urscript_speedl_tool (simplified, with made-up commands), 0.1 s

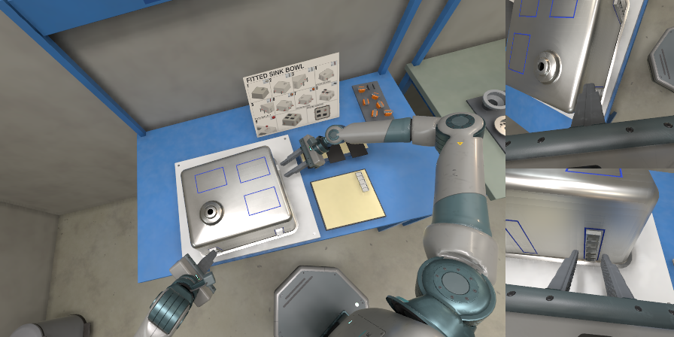R 16 952 399, -74 63 -23, -25 6 97, 46. L -245 812 45, 9 87 49, 59 35 -73, 0. Base. Camera 1018, -12 91 39, 99 13 0

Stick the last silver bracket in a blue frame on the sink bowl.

right: speedl(in_tool([-0.060, -0.030, -0.122, 0.27, -0.48, 0.78]), a=5)
right: rq_move(164)
left: speedl(in_tool([0.003, 0.002, -0.002, 0.00, 0.00, 0.00]), a=5)
left: rq_move(255)
set_base([0.000, 0.000, 0.00])
